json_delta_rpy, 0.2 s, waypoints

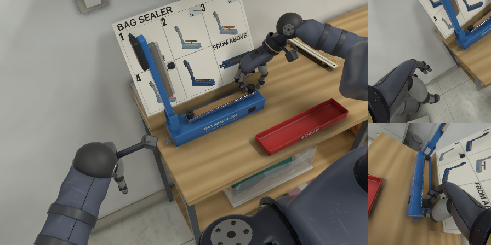R 582 -130 88, 0 -1 -100, 36 93 -1, 26, tips 17 27 124, 24 69 125, 6 68 124, -10 40 60, -22 40 54. L 395 357 185, 0 0 -100, -100 0 0, 70, tips 15 -4 125, 24 -89 126, 6 -89 125, -10 -40 66, -22 -39 60. Base. Camera -74 310 810, 64 -19 -74, -41 -90 -12

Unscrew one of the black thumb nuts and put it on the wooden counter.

{"right": {"position": {"x": -1.4, "y": 1.7, "z": -0.1}, "rotation": {"roll": 0.7, "pitch": 0.2, "yaw": -24.0}, "grip": 0.29, "thumb": {"thumb_x": -1.0, "thumb_y": -2.0, "thumb_z": 0.0}, "index": {"index_x": 0.1, "index_y": -0.2, "index_z": -0.1}, "middle": {"middle_x": 0.0, "middle_y": 2.0, "middle_z": 0.0}, "ring": {"ring_x": 0.0, "ring_y": 0.0, "ring_z": 2.0}, "little": {"little_x": 1.0, "little_y": -1.0, "little_z": 2.0}}, "left": {"position": {"x": 0.2, "y": 0.5, "z": -0.2}, "thumb": {"thumb_x": 0.1, "thumb_y": 0.3, "thumb_z": 0.0}, "index": {"index_x": 0.0, "index_y": -0.2, "index_z": 0.0}, "middle": {"middle_x": 0.0, "middle_y": -0.2, "middle_z": 0.0}, "ring": {"ring_x": 0.0, "ring_y": -0.1, "ring_z": 0.6}, "little": {"little_x": 0.5, "little_y": -0.2, "little_z": -0.2}}, "base": {"forward": -0.1, "left": 0.0, "turn_left": 0.0}}
